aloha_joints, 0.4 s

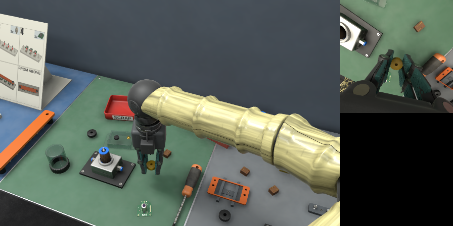R joints 111 48 64 108 -80 -76 -127, 714 -216 895, 0 0 -100, 5 -100 0, 24. Torso joints 576. Camera 156 -339 1613, 72 9 -68, 12 -99 -1
[1.930, 0.834, 1.111, 1.893, -1.394, -1.320, -2.211, 0.21, 0.576]

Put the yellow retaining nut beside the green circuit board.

[1.879, 0.828, 1.088, 1.893, -1.449, -1.266, -2.148, 0.00, 0.576]
